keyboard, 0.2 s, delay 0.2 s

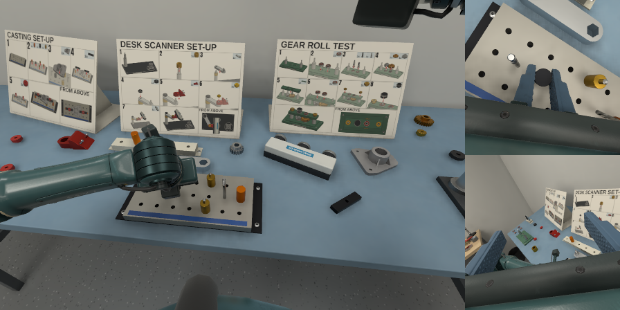R 43 8 265, -79 7 62, 61 22 76, 110. L -139 416 359, -11 84 52, 97 -1 22, 20. Base. Camera 481, 0 67 74, 100 0 0

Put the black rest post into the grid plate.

L> f2 s1 x20
